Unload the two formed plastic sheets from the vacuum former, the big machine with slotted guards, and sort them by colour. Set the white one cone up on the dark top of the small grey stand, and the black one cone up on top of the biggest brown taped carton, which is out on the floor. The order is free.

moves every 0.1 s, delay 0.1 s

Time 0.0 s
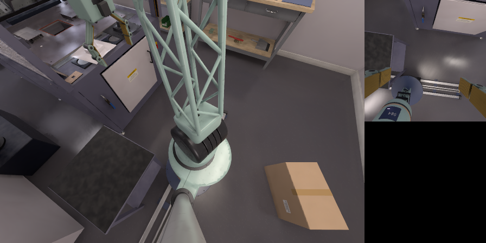C563 R420600398498600503549498587176e480440325

hold
B500498500
B500493501
B500486502
B500478503
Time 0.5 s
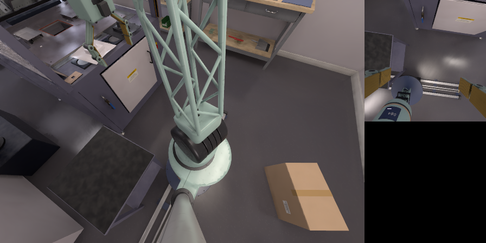C563 R420600398498600504549498587176e480440324

B500471504
B500465506
B499459506
B499454507
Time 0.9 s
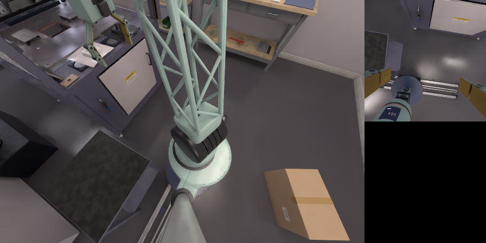C563 R420600398498600504549498587176e480440325

B499449508
B499444508
B498441509
B497437509
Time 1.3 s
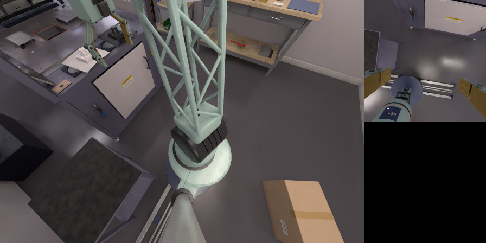C563 R420600398498600504549498587176e480440325

B497435510
B497433510
B496433510
B495433510
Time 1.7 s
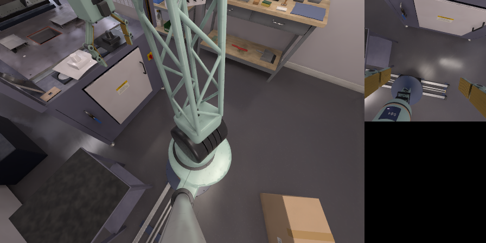C563 R420600398498600504549498587176e480440325

B495433510
B495434510
B494437510
B494440509
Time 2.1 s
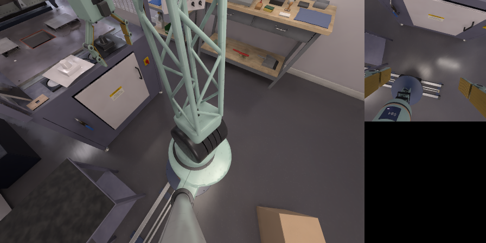C563 R420600398498600503549498587176e480440325

B494443508
B494448508
B495453507
B495458506
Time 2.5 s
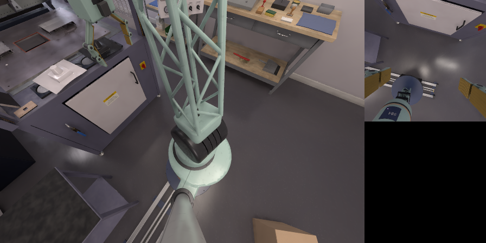C563 R420600398498600503549498587176e480440325

B495464506
B496470505
B497477504
B497484502
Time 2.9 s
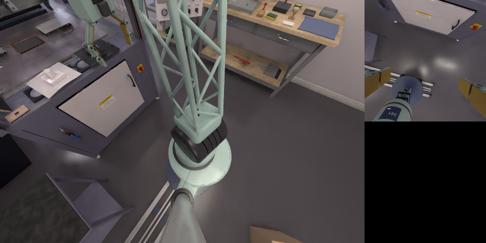C563 R420600398498600503549498587176e480440325

B498491501
hold
hold
hold
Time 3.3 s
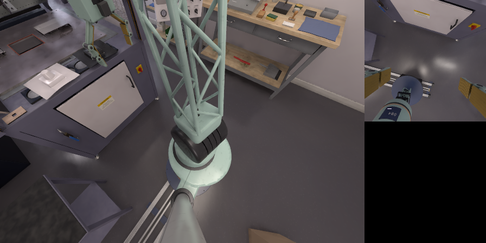C563 R420600398498600503549498587176e480440325

hold
hold
R495501501500500500480
R489503502
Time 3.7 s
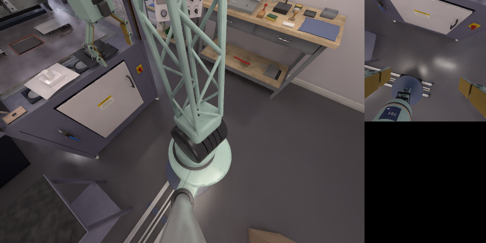C563 R419600398498600503549498587176e479440326

R478506503
R468508504501500501500
R457511506501500502500
R452512507
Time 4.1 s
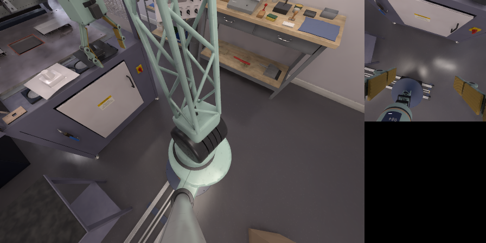C563 R406604400498600504549498587156e470444331

R449513508501501502500
R449514508501501503500
R449514508501500504500
R448515508501500504500
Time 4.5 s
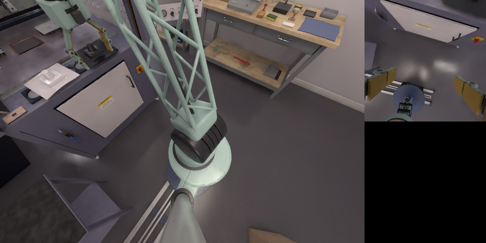C563 R384609404497600504550498586156e455451338

R447514508
R447513508502500504500
R448513508502500504500
R449512507
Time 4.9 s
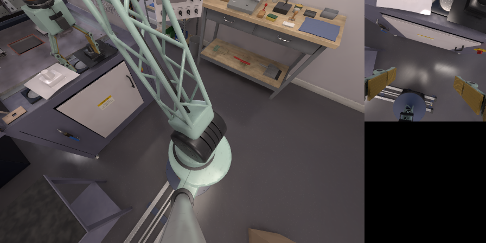C563 R361615407496600505551498586156e440461344

R448514507501500504500
R449514507502501504500
R449513508502501504500
R449513508502500504500
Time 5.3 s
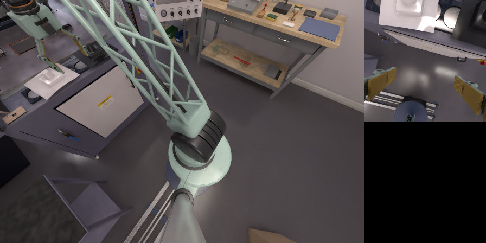C563 R339621411494600506551498586156e425472349

R449514508502500504500
R448514508
R448514508502500504500
R448514509
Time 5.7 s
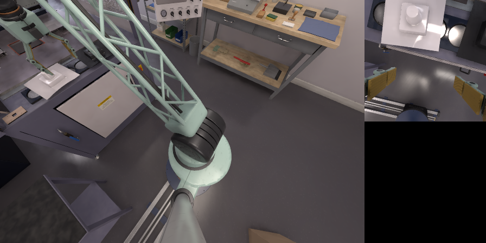C563 R317627414493599507552497586156e410486352

R448513508502500504500
R446514509502501504500
R448513509502501504500
R449512508502500504500
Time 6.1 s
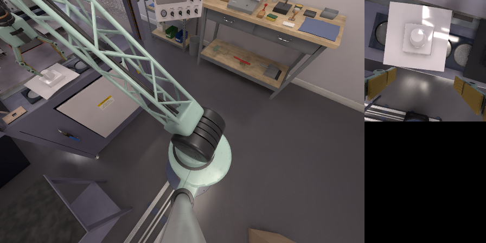C563 R294632418491599509553497585156e396504356

R455512507
R463510507502500504500
R474507506
R484504503
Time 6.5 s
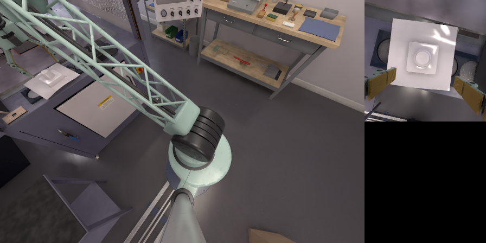C563 R279636421489599510553497585156e386521358

R492502501501500503500
R497500501
hold
hold
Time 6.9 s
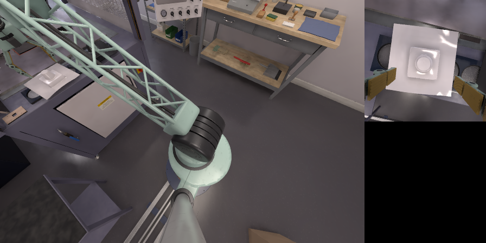C563 R276637421487599510553498585156e385521358

R498504501
R495509501500499500500
R490518502
R487525503499499500500
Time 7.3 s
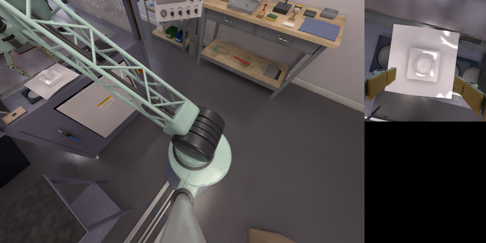C563 R274640422487599510552498585156e383526359

R487531504499499500500
R489531504500499500500
R493525502
R496519501501499501490
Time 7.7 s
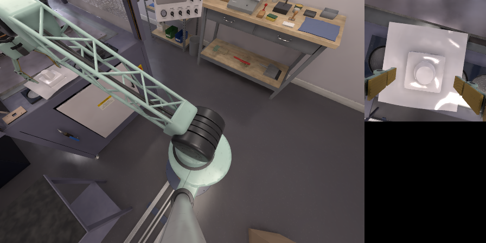C563 R270653423488599509551498586156e379539361

R498513501
R498509501
R499505501
hold
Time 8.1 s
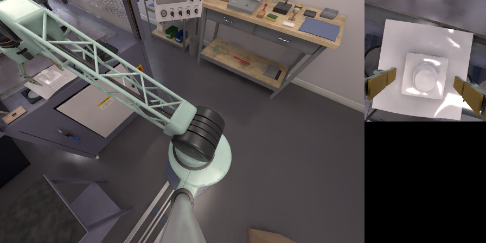C563 R269658424488599509550498586156e378541361

hold
R500500500500500500460
R500500500500500500460
R500500500500500500460
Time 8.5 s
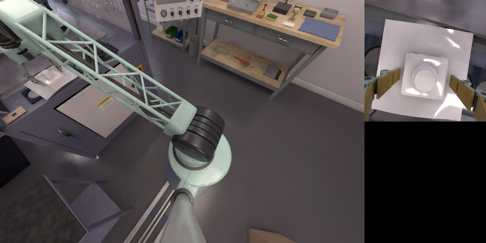C563 R269658424487599510550498586123e378541361

R500499500500500500473
R500500500
hold
hold
R500497500
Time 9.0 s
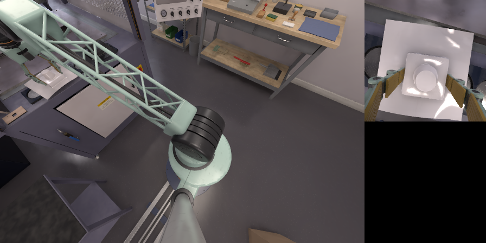C563 R269657424487599510550498586115e378541361

R501492499
R502484498
R503477498
R503475499
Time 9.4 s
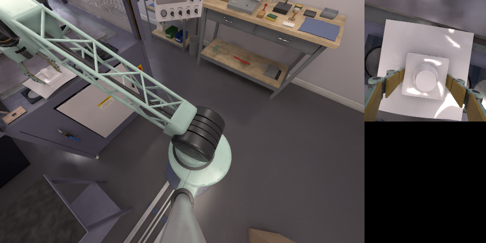C563 R269653423487599510550498586115e379536360

R503476499
R502482499
R501489499
hold
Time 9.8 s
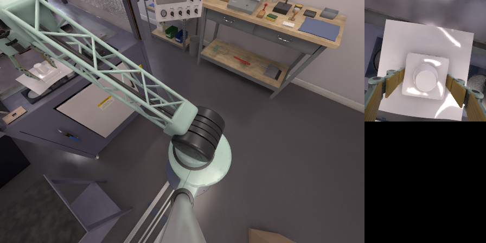C563 R270644423487599510550498586115e381532360

R500498500
hold
hold
R504500496
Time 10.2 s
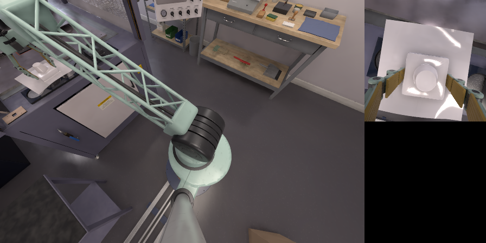C563 R271643423487599510550498586115e381532360

R509500491
R517498482
R525498475500501500500
R532498467
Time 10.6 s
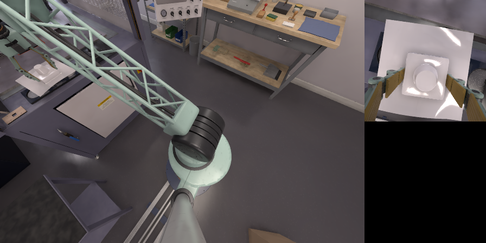C563 R277643415486598510551498586115e386518355

R536497463
R538497461
R537498460
R537499459498501497500
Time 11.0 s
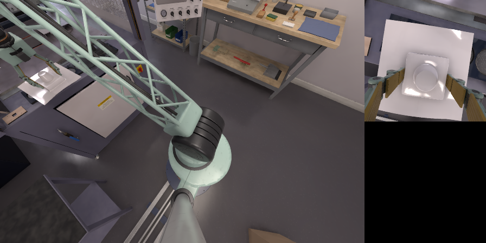C563 R293643398485598511551498586115e396497345

R536499458
R534500457
R532501455
R530502454498501497500
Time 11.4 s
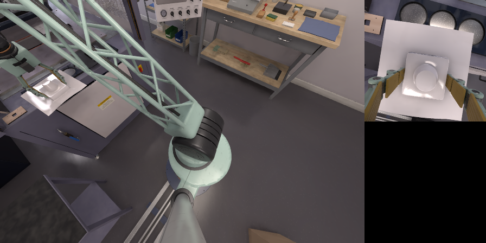C563 R308643379485598511552498585115e404483334

R527501453
R525502452
R522503451
R519503450498501498500
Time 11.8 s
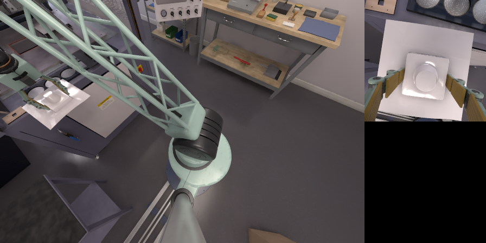C563 R319644358486598511553498585115e409475323

R517504449
R515504448
R512505447
R510506447499501499500
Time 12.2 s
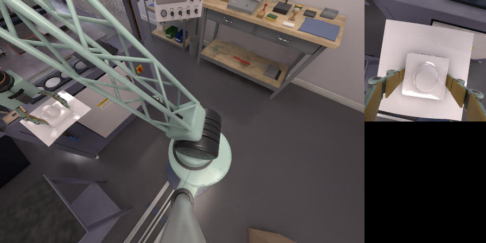C563 R326646335486598511554498584115e410470310

R507505447
R504505446
R501507446498501499500
R499507445
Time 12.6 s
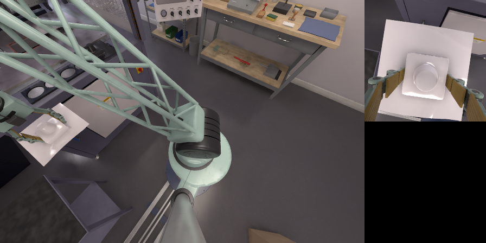C563 R328649312487598512555497583115e409469297

R497507445
R495507446
R492508447498501500500
R490508447
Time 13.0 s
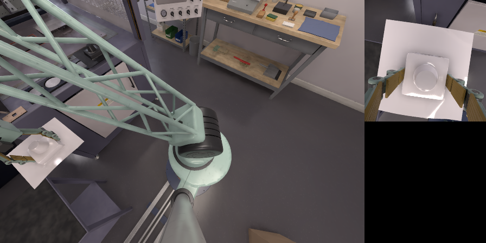C563 R326652288488599512557497582115e406472283

R488508447
R486508448499500500500
R484508448
R483509448498501501500
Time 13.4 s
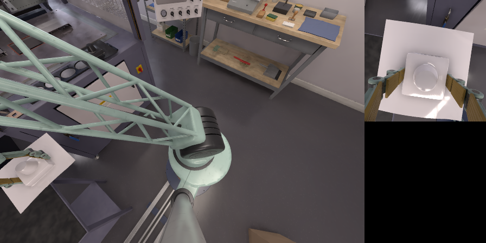C563 R320655265489599512557497582115e401478269

R482509447498501501500
R483509447
R482509447
R483508449498501501500
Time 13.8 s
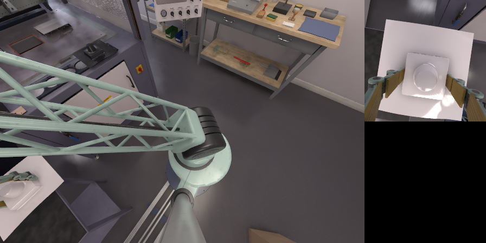C563 R312659242489599512558497581115e396486255

R483508449
R483509448
R484509448499500502500
R483510449499501502500
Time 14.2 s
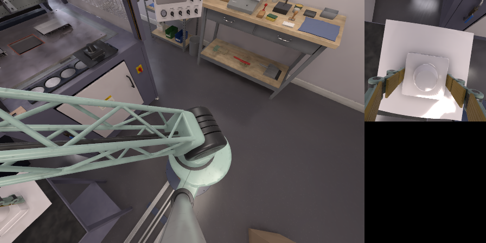C563 R305663220490599512560497580115e392495242

R483513449
R484519452
R486525455499501502500
R487533460
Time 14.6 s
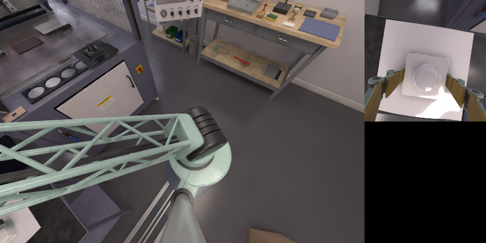C563 R298671199490599512561496579115e387509228

R488541466498500502500
R490547475
R494549482
R497545489
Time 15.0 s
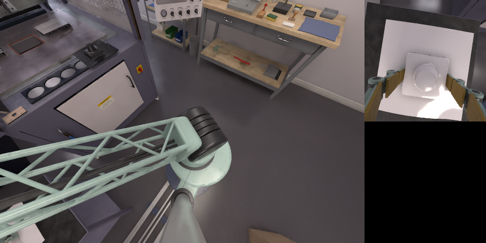C563 R294690187490599512561497579115e381528219

R498538495
R498528499
R499520501
R500513502
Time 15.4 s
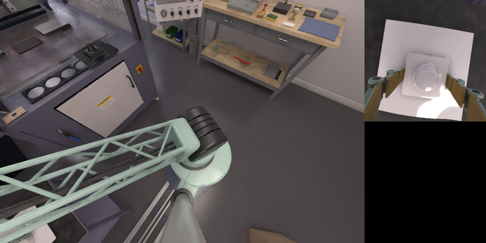C563 R293703185489599511561498579115e378537217

R500509501
R500506500
hold
hold
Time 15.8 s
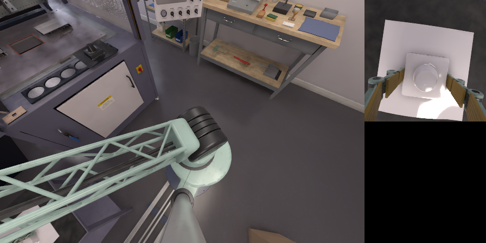C563 R293706185488599511561499579115e377538217

hold
R500500501500500500519
hold
hold
hold
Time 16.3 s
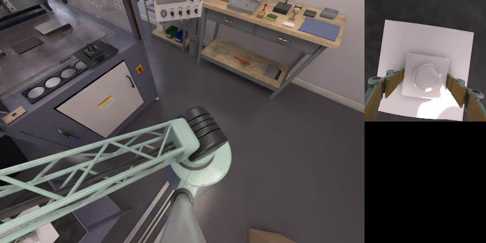C563 R293706185488599511561499579127e377538217

hold
hold
R500497500500500500522
R500492500
